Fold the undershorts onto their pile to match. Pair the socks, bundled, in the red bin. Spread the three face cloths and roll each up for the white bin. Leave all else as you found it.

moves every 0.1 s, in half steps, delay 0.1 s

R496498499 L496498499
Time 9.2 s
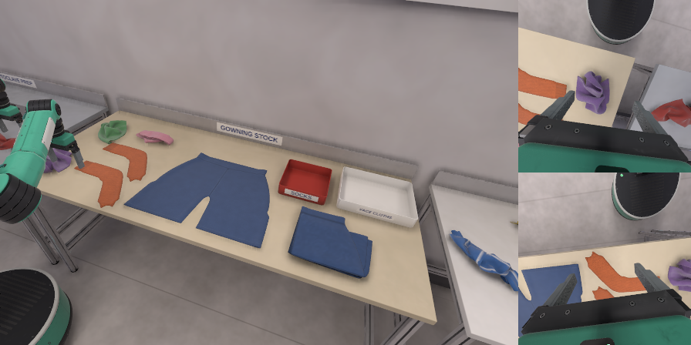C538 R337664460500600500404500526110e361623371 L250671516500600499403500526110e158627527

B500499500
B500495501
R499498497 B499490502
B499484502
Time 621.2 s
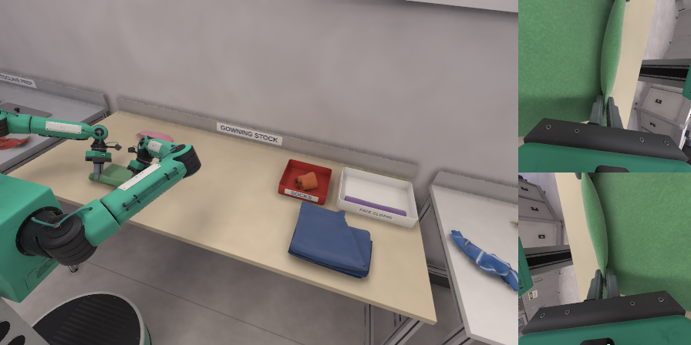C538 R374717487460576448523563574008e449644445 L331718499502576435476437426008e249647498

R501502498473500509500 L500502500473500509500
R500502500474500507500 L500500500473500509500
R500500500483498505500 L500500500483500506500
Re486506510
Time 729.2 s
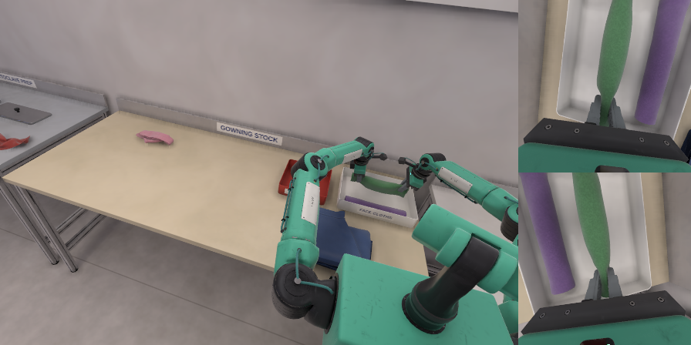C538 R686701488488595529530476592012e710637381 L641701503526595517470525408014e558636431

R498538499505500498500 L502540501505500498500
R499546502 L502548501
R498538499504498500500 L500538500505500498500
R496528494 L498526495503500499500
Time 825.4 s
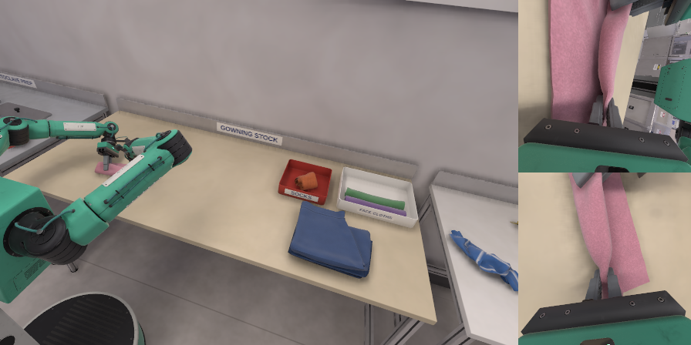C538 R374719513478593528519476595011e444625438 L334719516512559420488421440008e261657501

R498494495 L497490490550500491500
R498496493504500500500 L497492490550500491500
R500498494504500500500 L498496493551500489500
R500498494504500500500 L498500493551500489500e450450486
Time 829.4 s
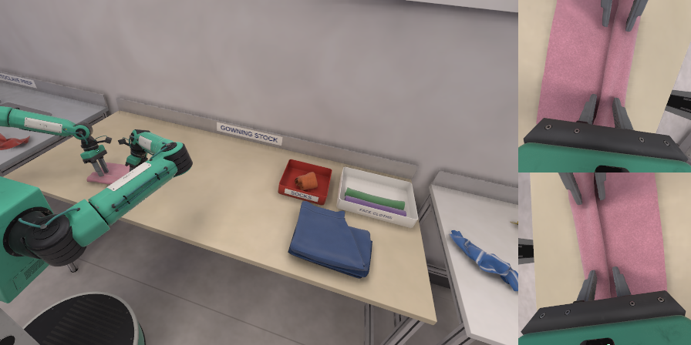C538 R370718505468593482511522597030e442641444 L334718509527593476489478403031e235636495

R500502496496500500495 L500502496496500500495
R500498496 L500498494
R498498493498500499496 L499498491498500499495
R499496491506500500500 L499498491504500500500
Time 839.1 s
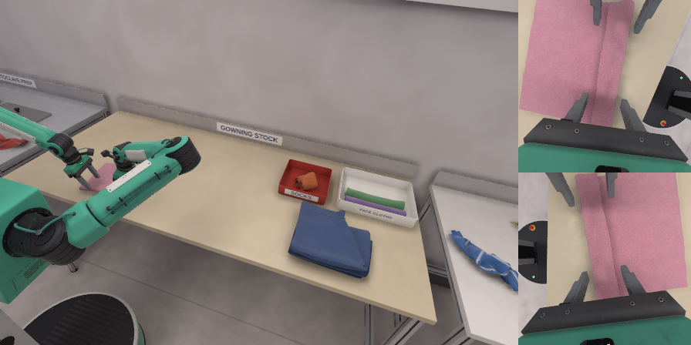C538 R367714486471595510511493599061e453625429 L332714489530595503489507401061e232621490

R499500491502500501492 L497502490502500501492
R497502484503500499485 L498504482503500499485
R497506484503500499500 L498506482503500499500
R498510489 L498510489504500500500
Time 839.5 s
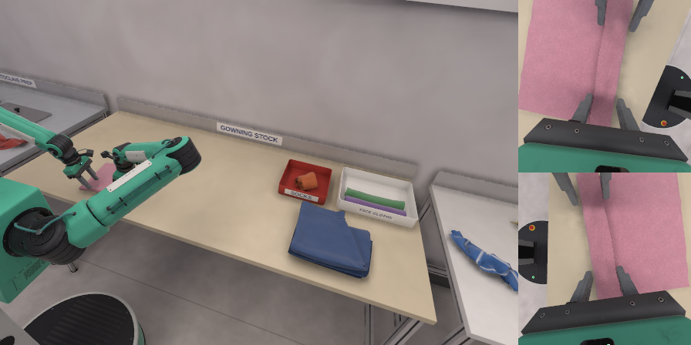C538 R367714484472595511511492599046e453625429 L332715488531595504489508401046e232621490

R500518494504500500500 L498518493
R500522496 L501522496504500500500
R499522497504500500500 L501522498
R500518500504500500495 L501518498504500500495
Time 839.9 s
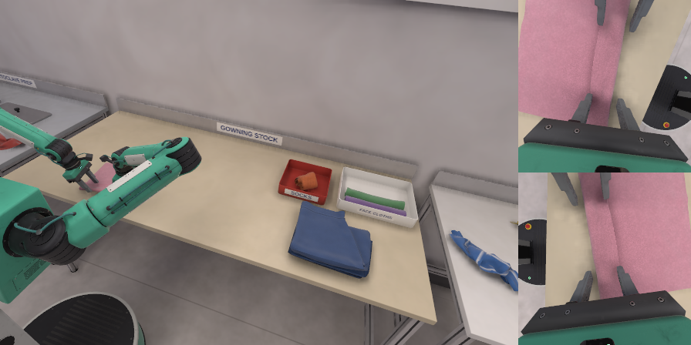C538 R367719483472595513511490599046e453627430 L332720486531595507489511401046e233623491

R500510500 L500510500
R500502500502500501490 L500502500502500501495
R499498502 L499498504
R500498504500500500490 L499498504500500500490
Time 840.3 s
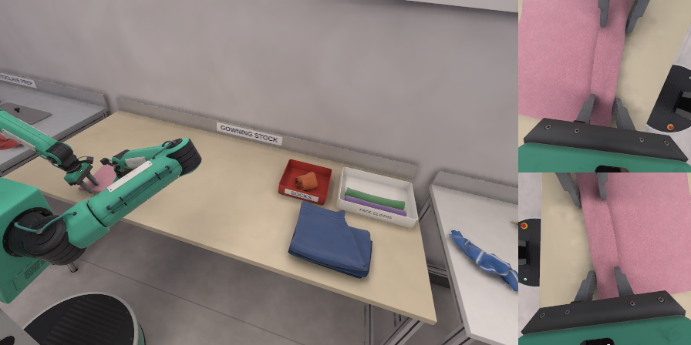C538 R367721483472595515511488599036e453627430 L332721487531595508489512401036e234623492

R500498504496500500500 L500498504496498500500
R500498504491500501492 L500498504491500501492e502500501
R500496506487500501500 L500496504487500501500
R500496504487500501494 L500496504487500501494
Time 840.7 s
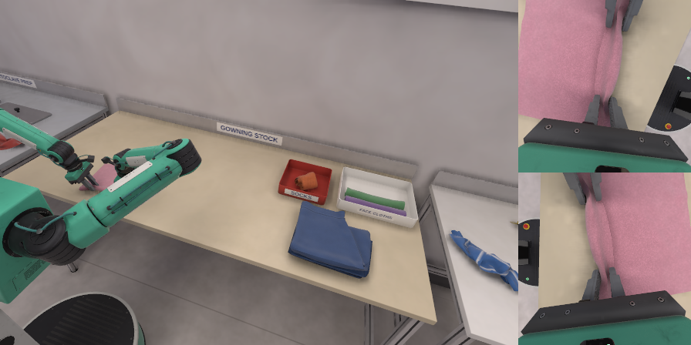C538 R367720484471595512511491599018e453628431 L332721488530595505489509401018e234623491

R500496504489500500500 L500496504489500502500
R499494504491500501496 L500496504489500500496
R499494502491500501500 L501496503489500500500
R499496502491500501500 L499498502491500501500
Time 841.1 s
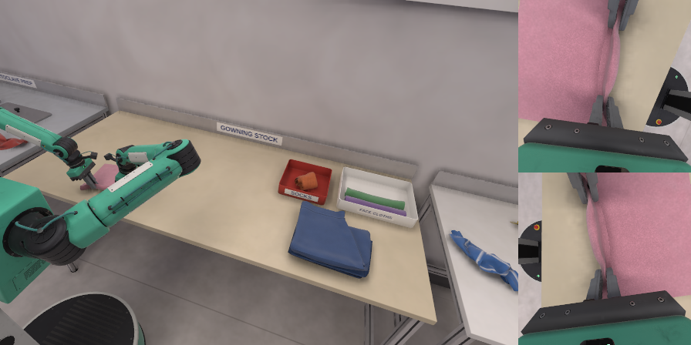C538 R367720486471596504511500599009e452630432 L332720489529596497489500401008e233625492

R501498503491500501500 L499498502491500501500
R500498500491500501500 L500498500491500501500
hold
R499498497497500501500 L499498497
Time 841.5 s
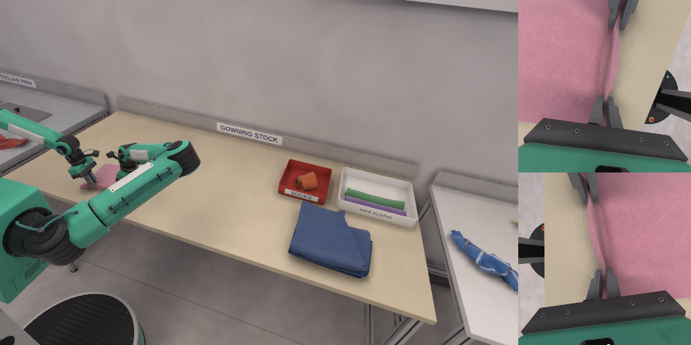C538 R367719486470595497511507599009e451632434 L332720490529595490489492401008e232628492

Re494498504
hold
hold
L501498498
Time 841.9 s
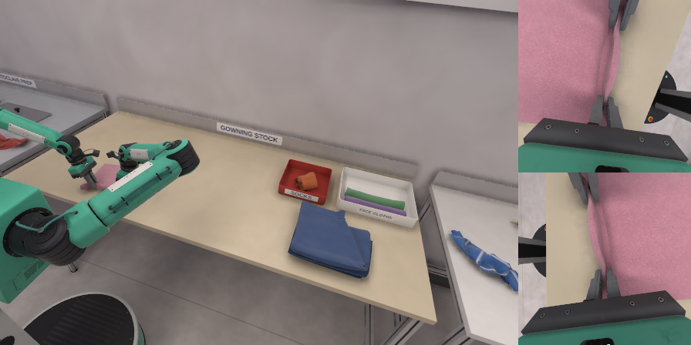C538 R367719486469595496511508599009e451631434 L332720490529595490489492401008e232628492

R500496500498500499500 L501496498498500499500
R501490498491500501500 L499490497491500501500
R501486498482500502500 L499486497482500502500
R500484500478500502500 L500484500478500502500
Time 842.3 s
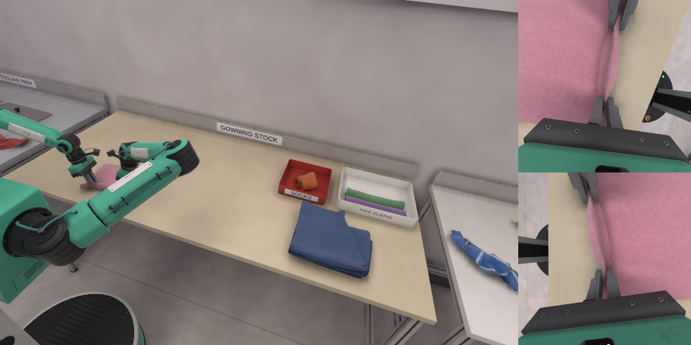C538 R367718486469595492511512599009e450631434 L332719490528595485489488401008e231628492

R500488500476500502500 L500486500476500502500
R499490502474500501500 L499490502473502503500
R499494502471500502500 L499494502471502504500e511528510
R501494503469500503500 L501494503469500503500
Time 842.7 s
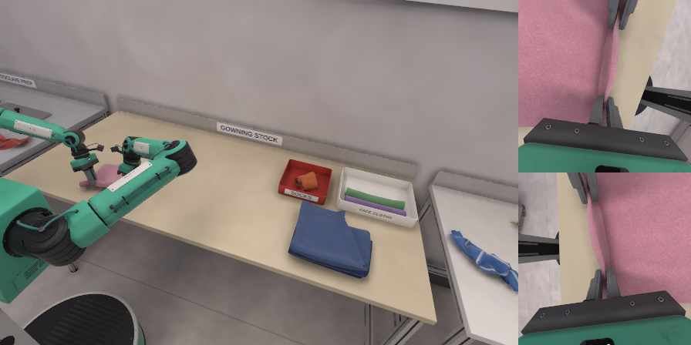C538 R367716487468591474511530595009e448634438 L332717490526591468489469405008e231633493

R500494504468500505500 L501494503469500503500
R500494504469498503500 L500494504469500503500
R500496504469498503500 L500494506469500503495
R500496506471500504500 L500494506469500503500
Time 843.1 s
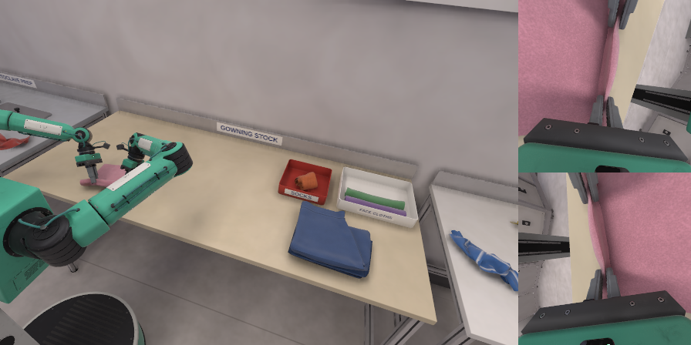C538 R368715488465582454509552585009e443640443 L332716492524582448491448415008e234639495

R502498507471500502500 L500496506471500504500
R502498507471500502500 L502498507471500502500
R502502507471500502500 L502502507471500502500
R501504509471500502500e455534530 L501504509471500504500
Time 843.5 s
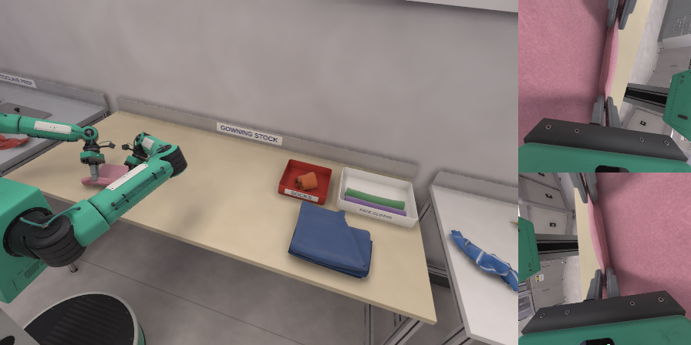C538 R368715490463569438508569572009e436646449 L332716494523569431492431428005e237646497

R502504507473500503500 L501504509473502503500
R500500504484500503500 L500502504482502502500
R501500498
hold
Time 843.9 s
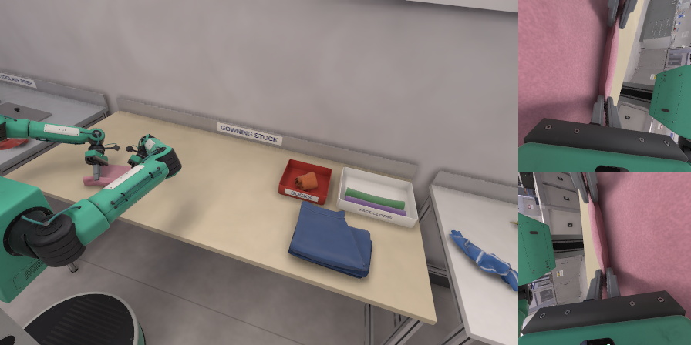C538 R368716492462558428507579560009e429652453 L333717496521558421493420440005e242653499

hold
hold
R500502504 L501502503
R502504507 L502504507
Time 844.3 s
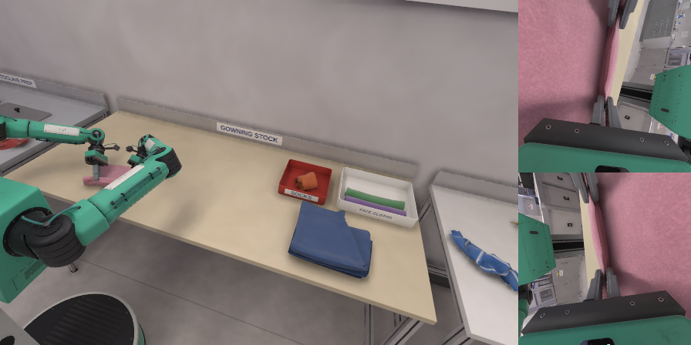C538 R368716492462558428507579561009e429652453 L333717496521558421493421440005e242653499

R501504509 L501504509
R501504509 L501502509
R503504510 L500502511
R502504511 L501502513e516498502
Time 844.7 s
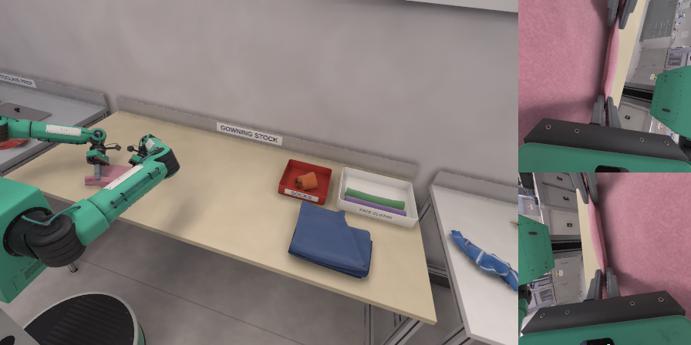C538 R368717495462558428507579561009e427653454 L333718498521558421493421440005e244654499

R501502513 L501502513e514502503
R502502511 L501502513e515504501
R502500507 Le512508502
hold
